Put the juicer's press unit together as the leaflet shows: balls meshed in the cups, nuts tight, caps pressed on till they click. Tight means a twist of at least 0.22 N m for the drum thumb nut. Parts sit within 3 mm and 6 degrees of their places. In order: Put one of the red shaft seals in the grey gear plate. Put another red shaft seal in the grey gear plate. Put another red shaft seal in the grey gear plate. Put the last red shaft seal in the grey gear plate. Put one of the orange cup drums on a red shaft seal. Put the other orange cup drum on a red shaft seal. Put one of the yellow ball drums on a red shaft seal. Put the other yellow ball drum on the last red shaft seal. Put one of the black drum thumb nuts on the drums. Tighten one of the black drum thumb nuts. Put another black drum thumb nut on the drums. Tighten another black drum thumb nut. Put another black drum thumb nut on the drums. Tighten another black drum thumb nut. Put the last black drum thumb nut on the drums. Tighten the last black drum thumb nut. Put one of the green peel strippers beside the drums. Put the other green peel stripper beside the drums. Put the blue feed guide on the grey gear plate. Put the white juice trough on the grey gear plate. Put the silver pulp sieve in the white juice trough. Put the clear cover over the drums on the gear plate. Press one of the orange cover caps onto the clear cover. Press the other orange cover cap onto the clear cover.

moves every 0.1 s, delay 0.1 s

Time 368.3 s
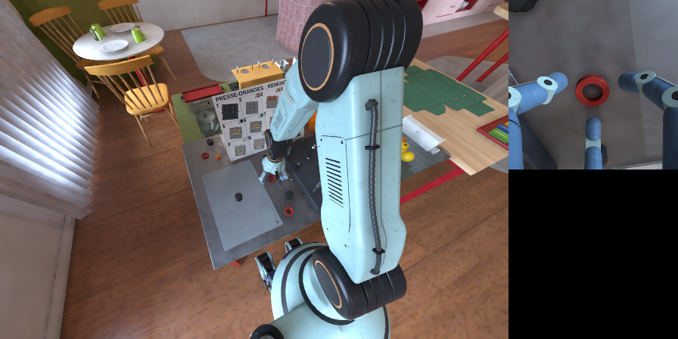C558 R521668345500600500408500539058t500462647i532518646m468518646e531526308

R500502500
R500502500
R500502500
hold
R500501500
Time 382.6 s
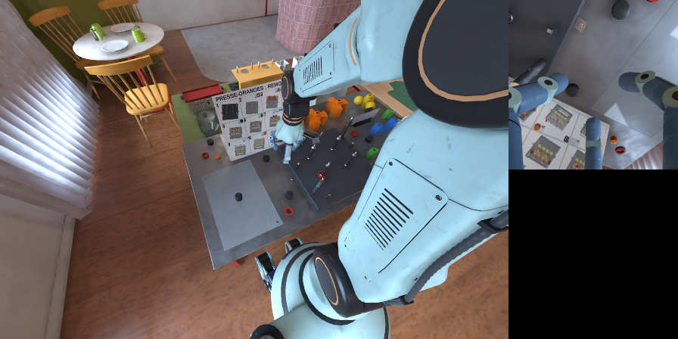C558 R527623346501600500410501457058t500463647i532518646m468519646e541509277

R454501501500499501500
R454500501500498501500
R454501500
R454502500500499501500
R454503502500498501500
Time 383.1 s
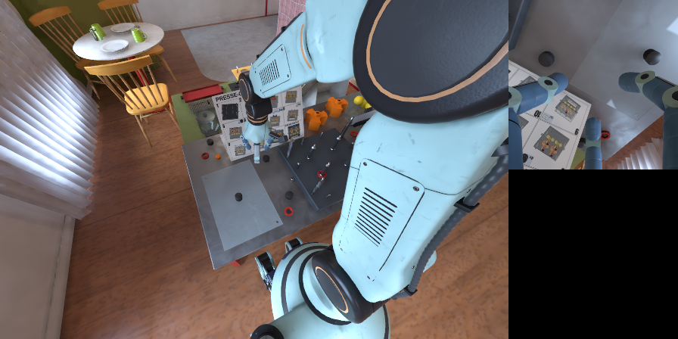C558 R502623347502600500411501455058t500463647i532518646m468519646e535511283

R454503504
R455504507500499501500
R456506510500498501500
R457507514
R457507517500499501500
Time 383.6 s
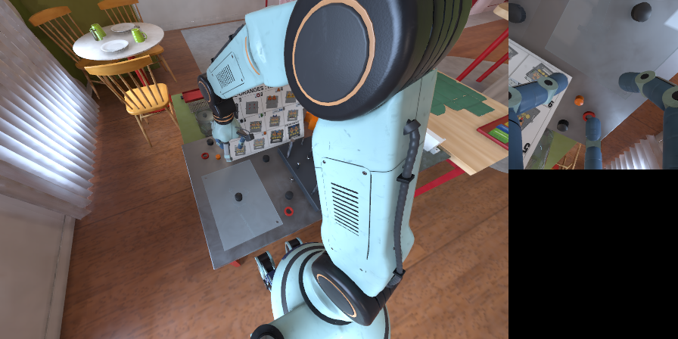C558 R477625351502600500412501452058t500463647i532518646m468519646e524517291

R460508520500498501500
R462510523
R464513526501499501500
R466515528501499501500
R468516527500498501500
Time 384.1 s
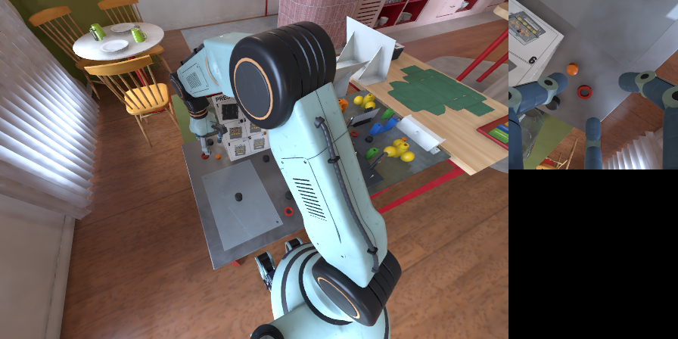C558 R456631363501600500413501450058t500463647i532518646m468519646e509531303

R470518526
R473526525501499501500
R478532521501498501500
R486534515
R493531510
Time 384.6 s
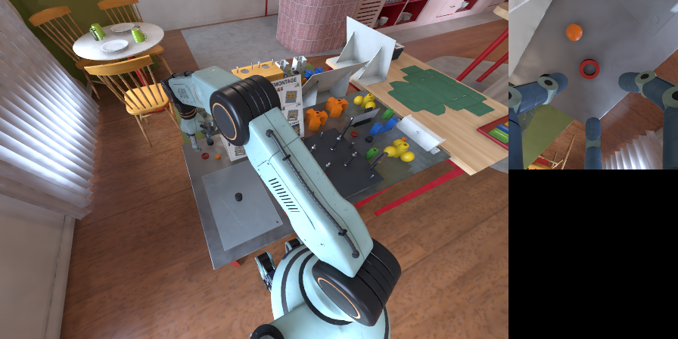C558 R441644376501600499415500448058t500463647i532518646m468519646e497553314

R496525507501499501500
R498517504
R500509502
hold
hold
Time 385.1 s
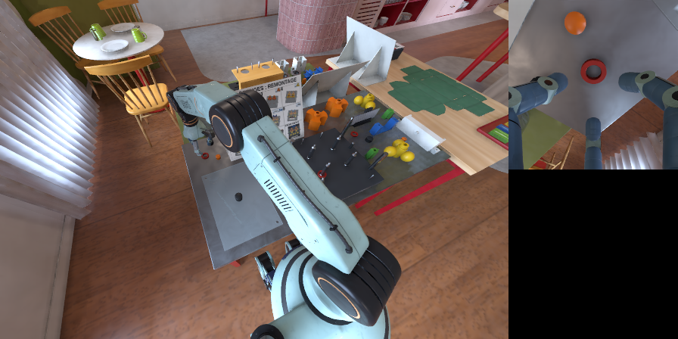C558 R440654379500600500415500447058t500463647i532518646m468519646e494562318

hold
Rt500498501i502501501m498501501
Rt500487503i511507503m489506503
Rt500473503i525515503m475514503
Rt500466500i530518500m469518500
Rt500471498i528516497m471517497
Rt500483497
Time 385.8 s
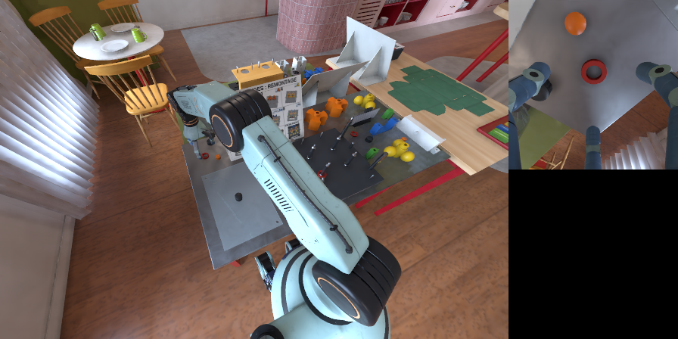C558 R440654379500600500415500447108t500438650i554531650m447531650e494562318

Rt500489498
Rt500494498
hold
Rt500500499
R500502500t500507500i496498500m504497500
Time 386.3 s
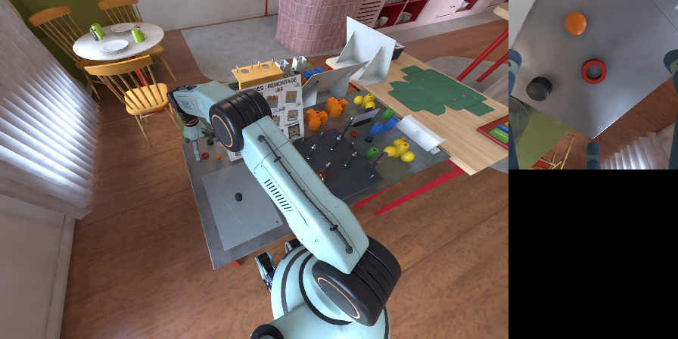C558 R440654379500600500415500447142t500417646i570541647m429541647e494562318

R500504500
R500507499t500513501i490494500m510494500
R500509499t500510500i490494500m509495500
R500511499t500508500i491495500m509495500
R501511499t500505499i491495499m509495499
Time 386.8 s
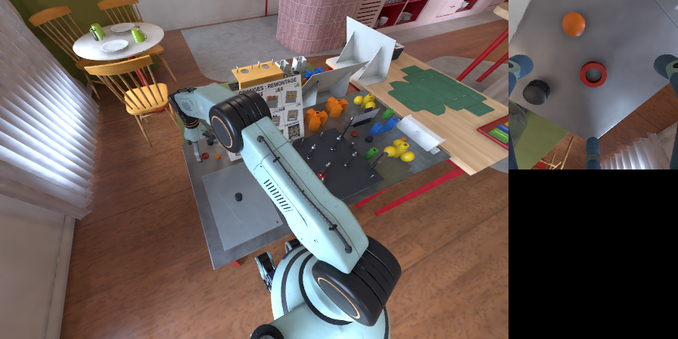C558 R440657379500600500415500447124t500430647i561535647m439535647e494563318

R500511500t500505500i491495500m509495500
R500512500t500506500i490494500m509495500
R500511500t500507500i490494500m510494500
R500508500t500508500i490494500m510495500
R500505500t500508500i490494498m510495500
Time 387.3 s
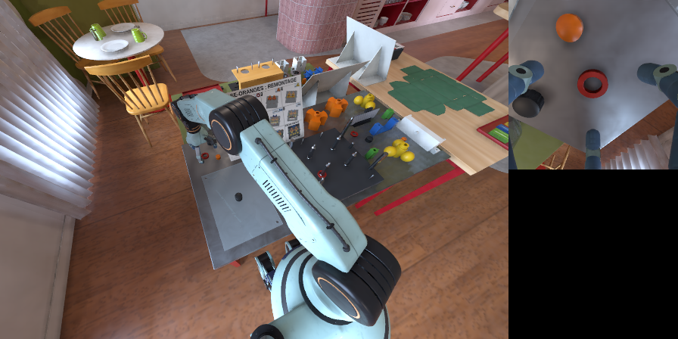C558 R440663379500600500415500447098t500440647i547527647m452528647e493566319

Rt500508500i490494494m510494495
Rt500508500i490494490m510494492
Rt500508500i490494488m511494488
Rt500512494i496498494m504498494
Rt500512490i497498495m504498494
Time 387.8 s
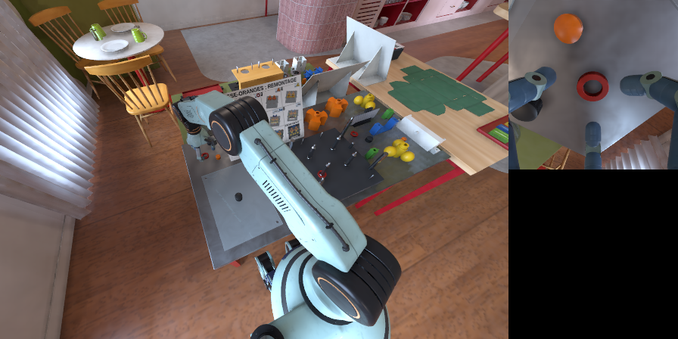C558 R440665379500600500415500447064t500452647i531518637m468518639e493567319

Rt500511488m502499496
Rt500508494i497498498m503498498
Rt500504502i495497498m505497498
Rt500499501i500501500m500500499
R500501500t500500497i501501500
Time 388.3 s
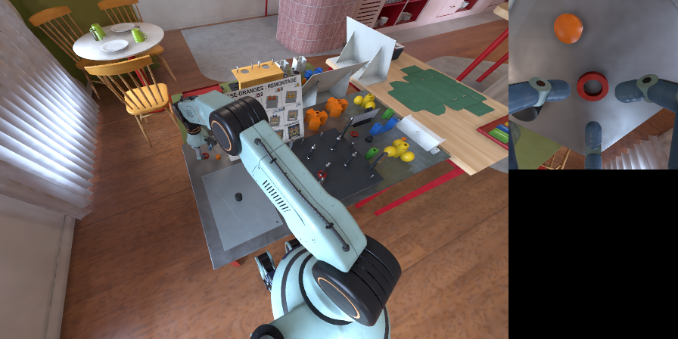C558 R440665379500600500415500447046t500468636i526515632m473516633e493567319

R500502500m498501500
R500503501
R501504500499500500500
R501506500t500500499
R500506500
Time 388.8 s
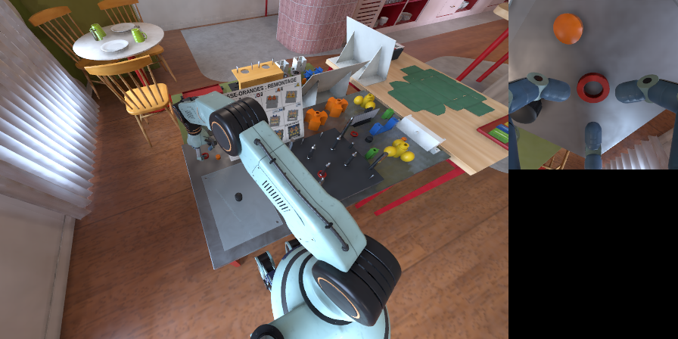C558 R440666379500600499415500447047t500468633i527516632m473516632e493568320

R500505500
R501504500
hold
R500501500
R500502500
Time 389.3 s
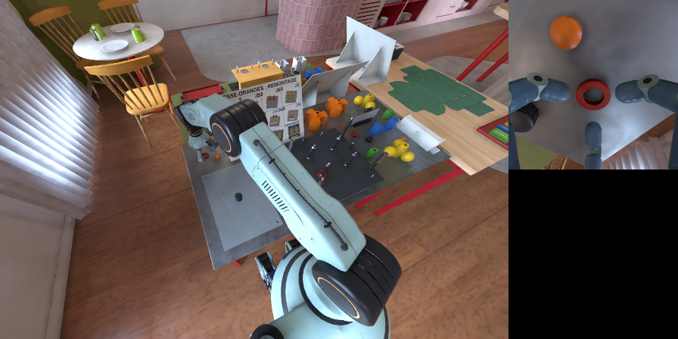C558 R440668379500600499415500447047t500468632i527516632m473516632e493569320

hold
R500502500
hold
R500502500
hold
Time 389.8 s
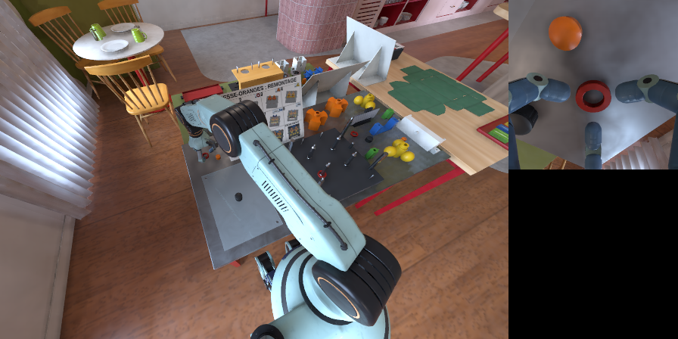C558 R440669379500600499415500447047t500468632i527516632m473516632e492570320

R500501500
R499502500
hold
R500502500
hold
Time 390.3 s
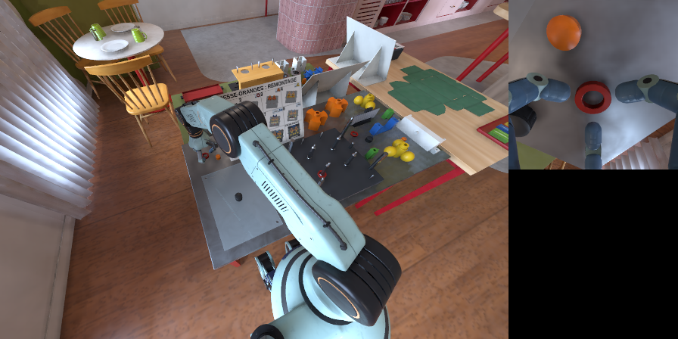C558 R440670379500600499415500447047t500468632i527516632m473516632e492570320

R501502500
R500502500
R500502500
R500502500
hold
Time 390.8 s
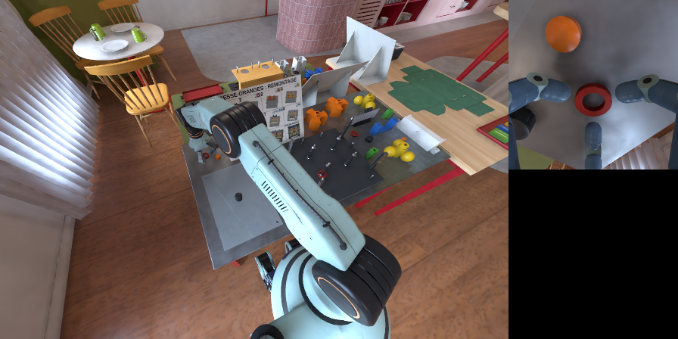C558 R440671379500600499415500447047t500468632i527516632m473516632e492571320

R501501500
R501502500
R500502501
R500502500
R500502500
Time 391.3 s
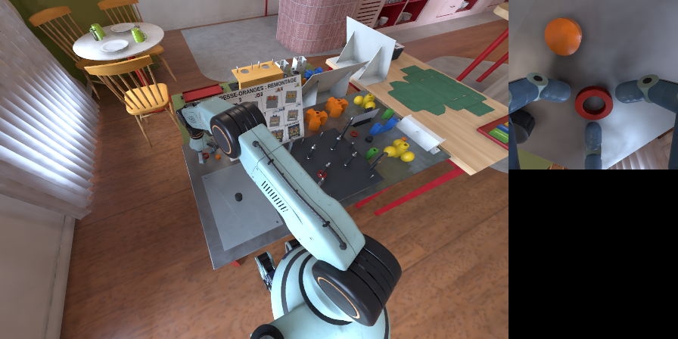C558 R441672379500600499415500447047t500468632i527516632m473516632e492571321

hold
R500501500
hold
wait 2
R499501500
R499503500
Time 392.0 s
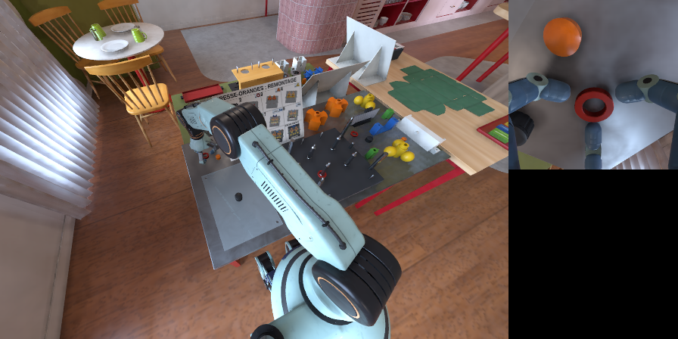C558 R441673379500600499415500447047t500468632i527516632m473516632e492572321

R500503500
Rt500500501
Ri501500501
Rm499500501
hold
R500503499
Rt500502501i499499501m501499501
R500502499t500504500i496498500m504498500
hold
R500502500t500504500i496497500m504498500
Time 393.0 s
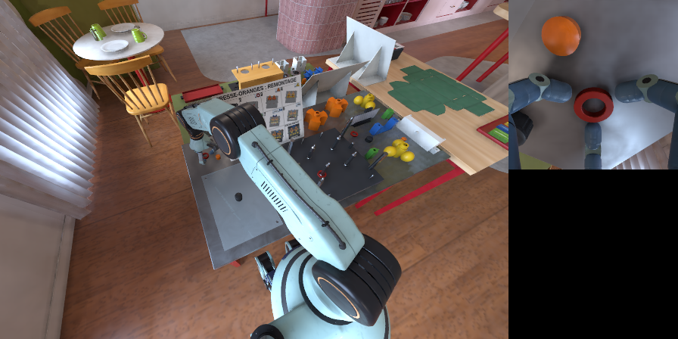C558 R440673379500600499415500447044t500470633i526515633m474515632e492572321

Rt500506500i496497500m504498500
Ri496498500m504498500
Ri496498500m504498500
R500500500t500499499i498499499m502499499
R500499500t500501498i495497497m504497497
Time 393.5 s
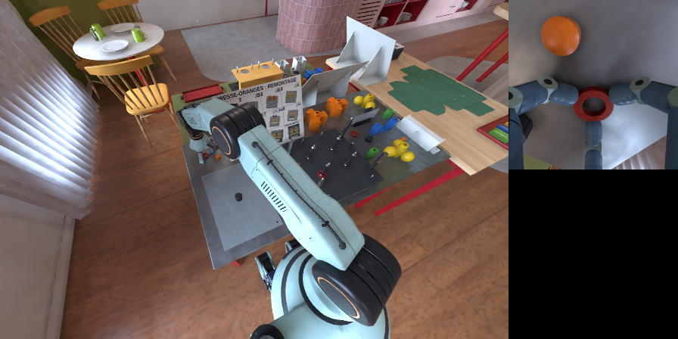C558 R440673379500600499415500447034t500476633i522513633m478513633e492572321

R500496500
R500491500i496498498m503498498
R500487499
R501482498
R501478498
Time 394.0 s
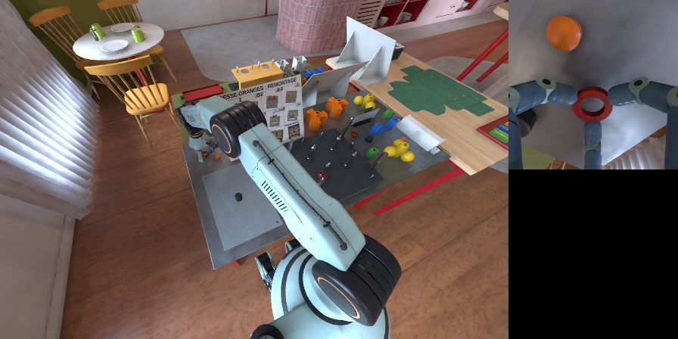C558 R440670378500600499415500447033t500475632i521512632m478512632e492570320

R502473496
R502471494500501499500
R505468492
R508465490500501500500
R514464486500502500500
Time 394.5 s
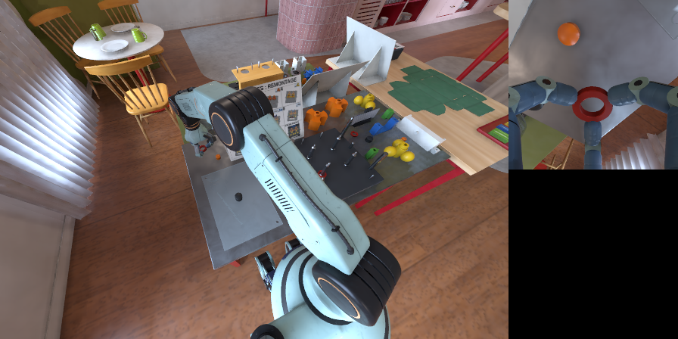C558 R442655376501600500415500448033t500475632i521512632m478512632e495558316

R520465482
R526471480499501500500
R531476478499502500500
R534481477
R534484476500501499500
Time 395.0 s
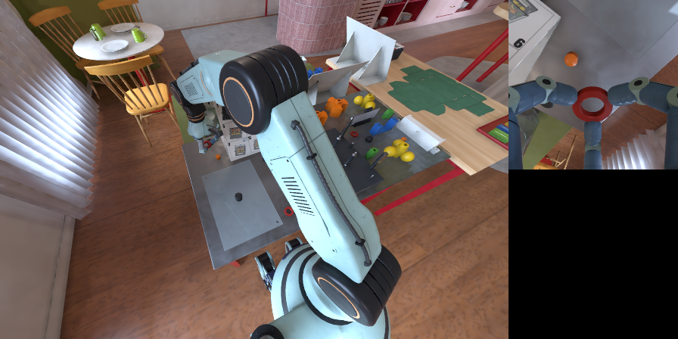C558 R453638366500600500413500450033t500475632i521512632m478512632e506537307

R535486477499502499500
R537485480499502499500
R540486485
R542489489499501499500
R543491493499502499500
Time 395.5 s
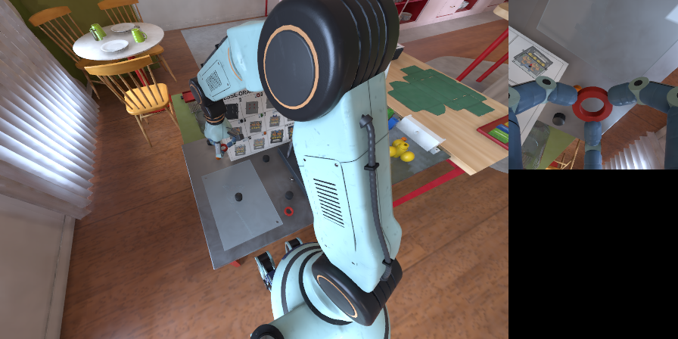C558 R473629354500600500412500452033t500475632i521512632m478512632e519522296

R544493496
R543496500500501500500
R543498505500502500500
R544499508
R544500509500501499500
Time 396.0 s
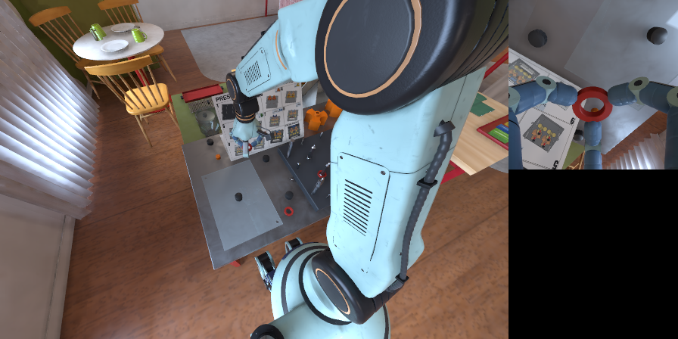C558 R497626353499600500411499455033t500475632i521512632m478512632e531515289

R545502510500502499500
R545502511
R545501511500501499500
R544500510500502499500
R543500510
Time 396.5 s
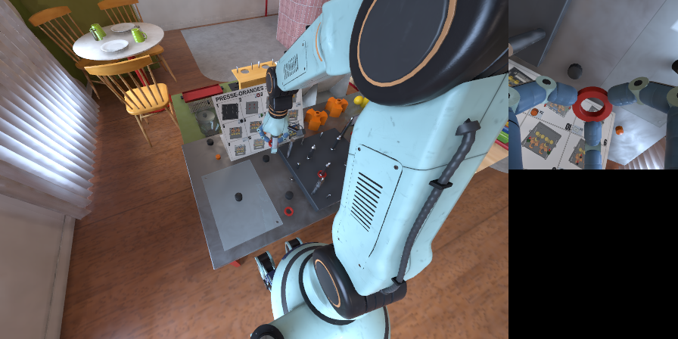C558 R522627358500600500409499458033t500475632i521512632m478512632e538513289

R543500511500501499500
R543500512500501499500
R543501511500502499500
R542501509
R541500508500501499500
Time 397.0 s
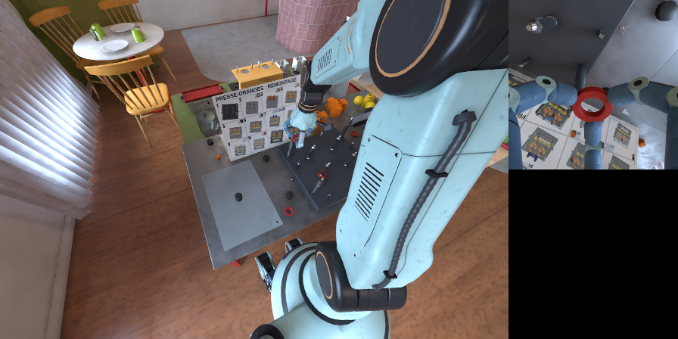C558 R546627364500600499408499460033t500475632i521512632m478512632e544514293

R536501508500501499500
R531504508
R524510506501501499500
R517516504
R508518502
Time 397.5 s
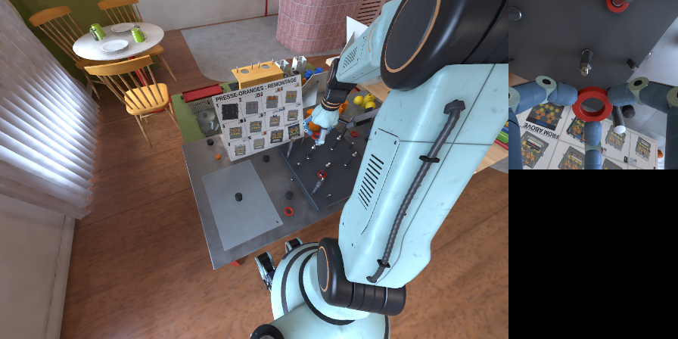C558 R565629368500600499408500462033t500475632i521512632m478512632e550517298

R503518501500500500500i497497498
R501515500
R500511499
R500506500
hold
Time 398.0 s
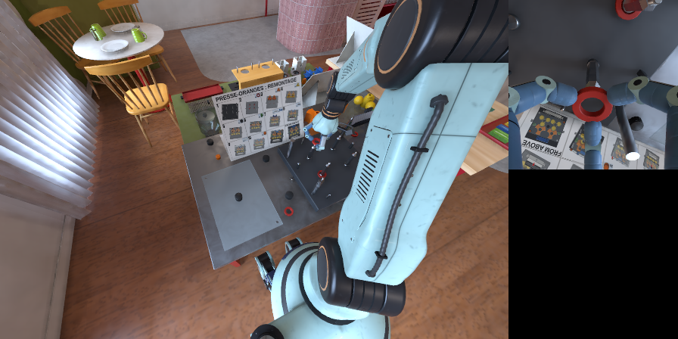C558 R567638368500600500408500462033t500475632i521511632m479512632e551520303

hold
hold
R499501500
R499504500
R500506500
R500506500
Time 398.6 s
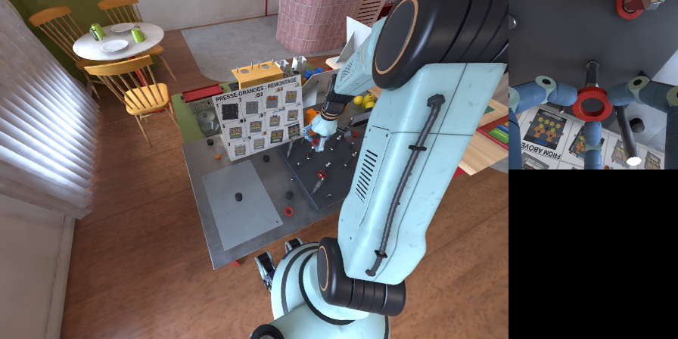C558 R567639368500600500407500462033t500475632i521511632m479512632e552520304

R500505499
R500505499
R500506500
R500506500
R500506500
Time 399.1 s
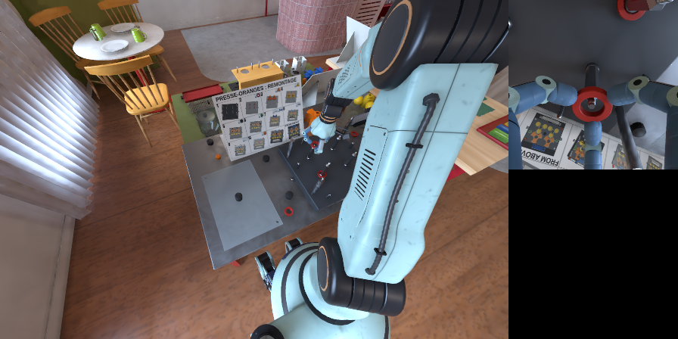C558 R567642368500600500407500462033t500475632i521511632m479512632e552522305

R500506500i497499499m502497499
R499506500
R499506500
R500506500
R500506501
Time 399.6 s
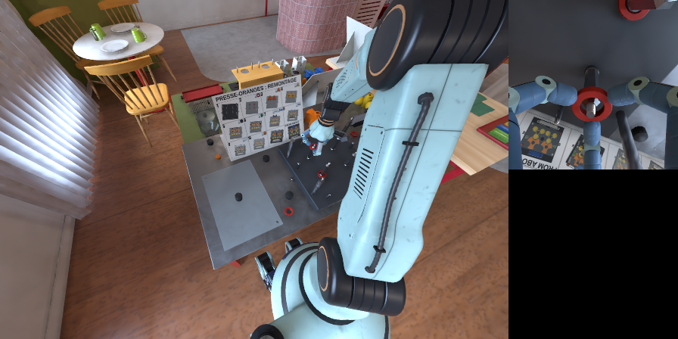C558 R567646368500600500407500462033t500475632i521511632m478511632e552523307

R500505501
R500505500
R500506500
R500506500
R500506500
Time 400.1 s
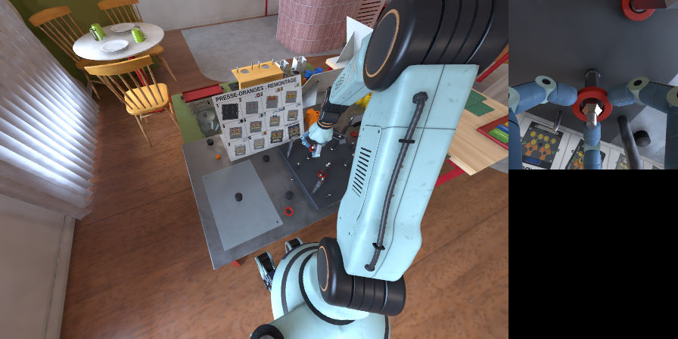C558 R567649368500600500407500462033t500475632i521511632m478511632e552524309

R500506500
R500506500
R500506500
R500505500m504499499
R500505500
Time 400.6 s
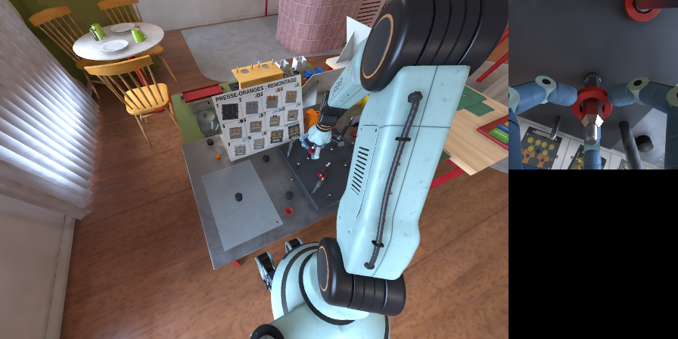C558 R567652368500600500407500462033t500475632i521511632m478511632e553526311

R500506500
R500506500
R500506500
R500505499
R500505499
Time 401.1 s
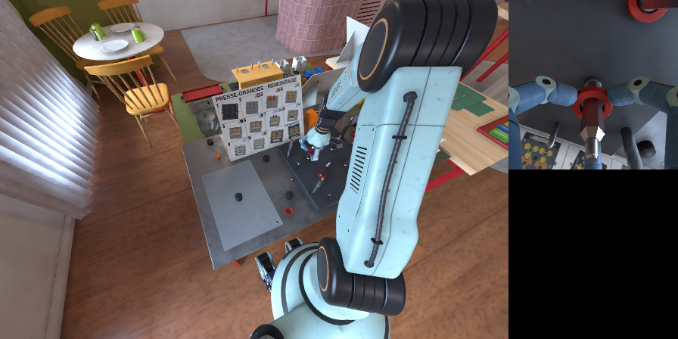C558 R567655368500600500407500462033t500475632i521511632m479512632e553527312

R500506500
R500506500
R500505500
R500505499
R500505499
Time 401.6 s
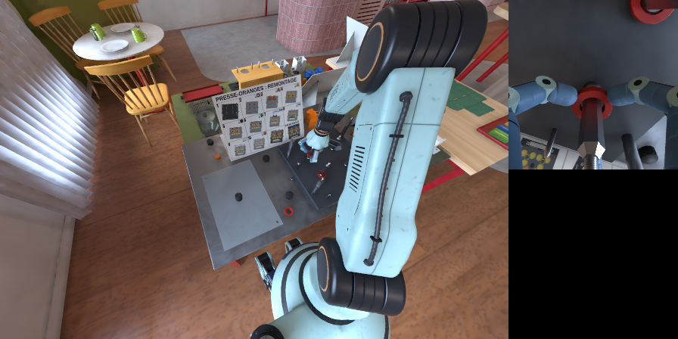C558 R567658368500600500407500462033t500475632i521511632m479512632e553529314

R500504500
R500503501
R500502500
R500502500
R500503500t500502500m503497498
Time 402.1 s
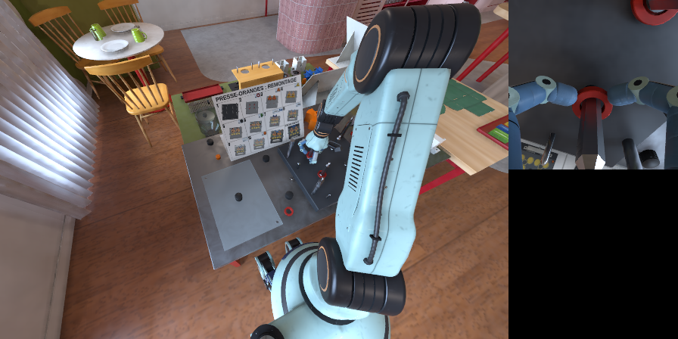C558 R567660368500600500407500462033t500475632i521511632m479512632e553530315

R500503500
R500503500
hold
hold
R500500500
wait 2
R499500501
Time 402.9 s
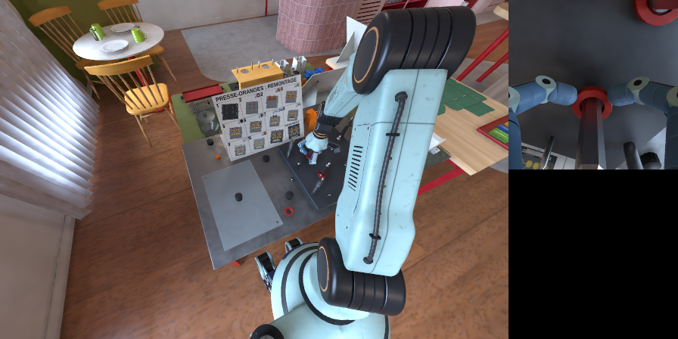C558 R567661368500600500407500462033t500474633i521511632m478511632e554531316

Rt500502499i498498499m502499499
Rt500501500i499499500m501500500
Rt500499500i501501500m499501500
Rt500497500i503502500m497501500
Rt500494501i504503500m495502500
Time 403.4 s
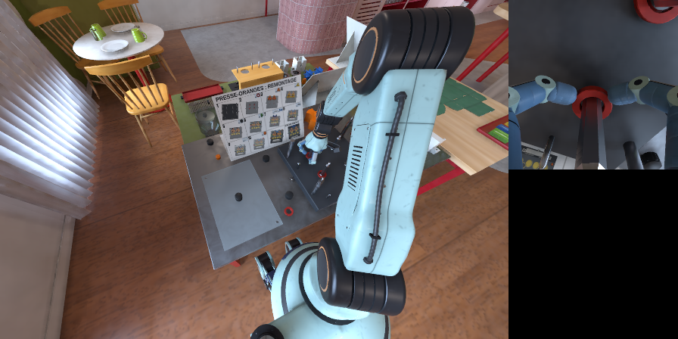C558 R567661368500600500407500462035t500473633i522512632m478512632e553531316

Rt500494500i505504500m495503500
Rt500496499
Rt500499499m498502500
hold
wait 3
R500493501
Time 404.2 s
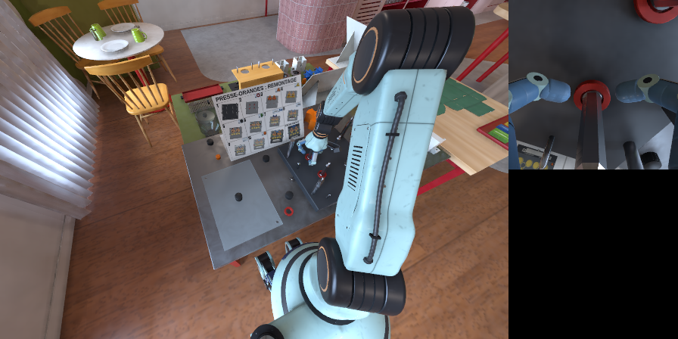C558 R567661368500600500407500462048t500468632i527516632m472515632e553531316

R500486501
R500478501
R500471501
R500464501
R500459501
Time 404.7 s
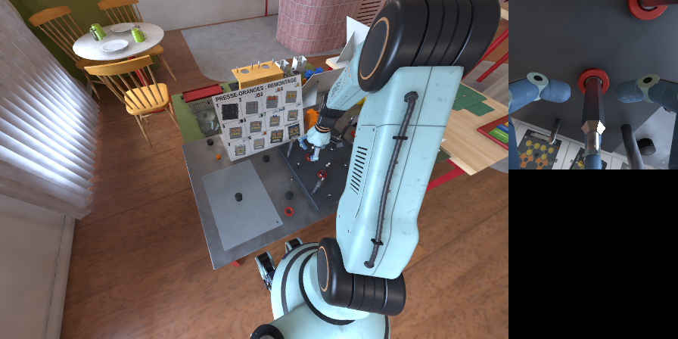C558 R567652369500600500408500462048t500468632i527516632m472515632e553526311

R500456500
R500456499
R501460499
R501468500
R500476500
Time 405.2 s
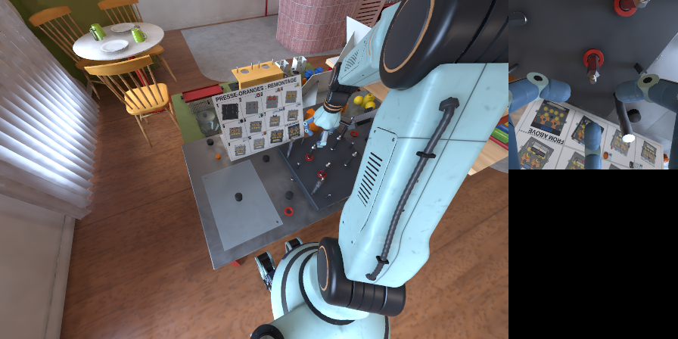C558 R567629369500600500407500462048t500468632i527516632m472515632e551517299

R500482500
R500491500
R500497500
hold
hold
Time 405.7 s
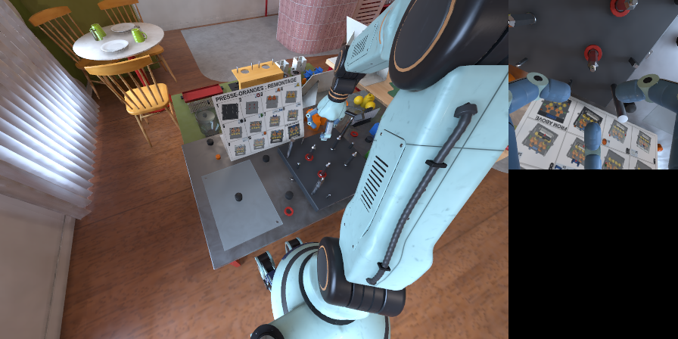C558 R567621369500600500407500462048t500468632i527516632m472515632e550515295

hold
B500498500
B500495500
B500491500
B500489500
B500486500
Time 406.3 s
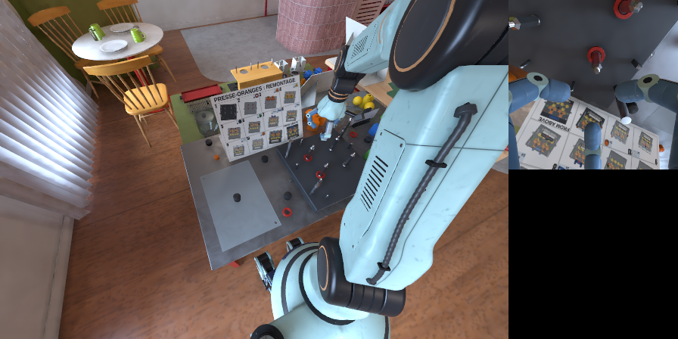C558 R567621369500600500407500462048t500468632i527516632m472515632e550515295

B500484500
B500482500
B500479500
B500477500
B500474500
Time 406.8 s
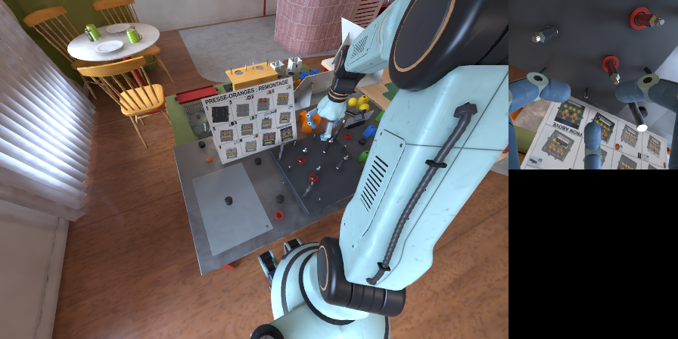C558 R567621369500600500407500462048t500468632i527516632m472515632e549515294

B500473500
B501470500
B501469500
B500468500
B500466500
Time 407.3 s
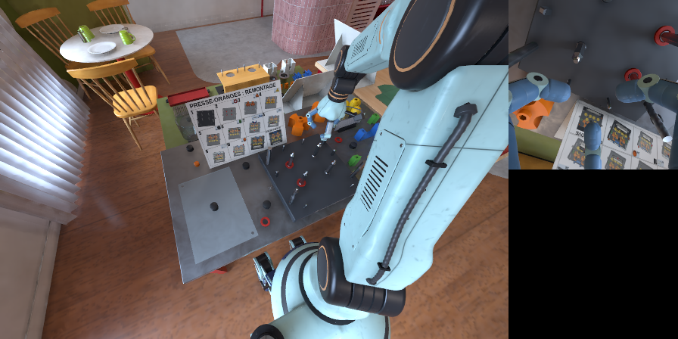C558 R567621369500600500407500462048t500468632i527516632m472515632e548515294

B500465500
B500463500
B500462500
B500461500
B500462500
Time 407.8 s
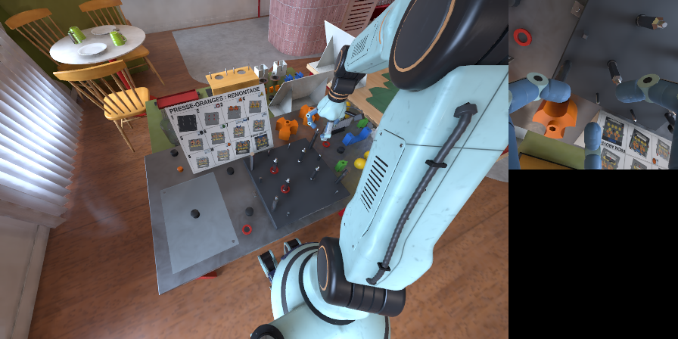C558 R567621369500600500407500462048t500468632i527516632m472515632e548515294

B500461500
B501460500
B501460500
B500461500
B500462499
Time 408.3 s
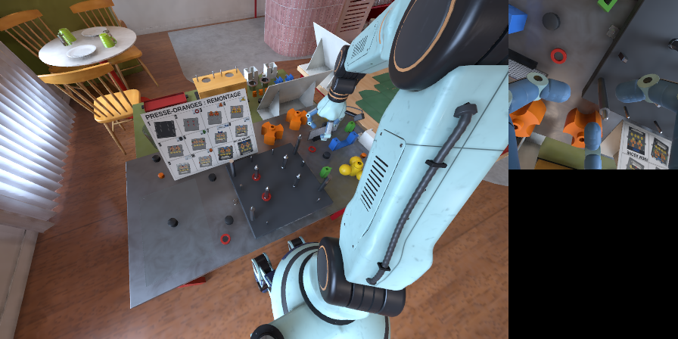C558 R567621368500600500407500462048t500468632i527516632m472515632e548515294

B500462499
B500462500
B500463501
B500464500
B500466500
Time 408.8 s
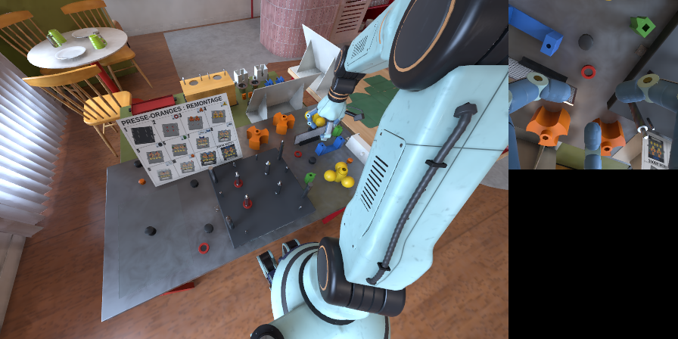C558 R567621369500600500407500462048t500468632i527516632m472515632e548515294

B500467500
B501469500
B501471500
B500473500
B500475500
